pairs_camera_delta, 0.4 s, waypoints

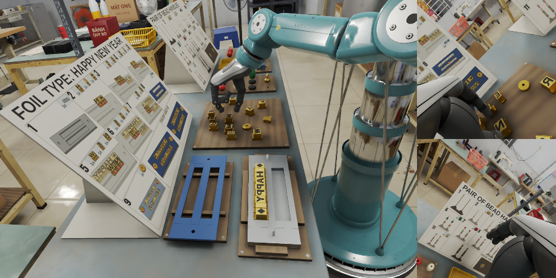R 86 -501 813, 13 82 56, -92 -12 38, 96, tips 15 -12 123, 21 106 124, 4 106 125. L 55 -84 700, 12 82 56, 97 0 -22, 14, tips 15 -26 124, 15 -68 126, 7 -43 74. Base. Camera 379, -13 -82 -56

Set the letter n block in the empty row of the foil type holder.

R: position x=+0 y=+0 z=+0 | L: position x=+1 y=+20 z=+18 rotation rx=+0.2 ry=+0.4 rz=+0.2 grip=+1 thumb thumb_x=+0 thumb_y=+0 thumb_z=+0 index index_x=+0 index_y=+0 index_z=+0 middle middle_x=-1 middle_y=+0 middle_z=+0 | base forward=+0 left=+0 turn_left=+0.0
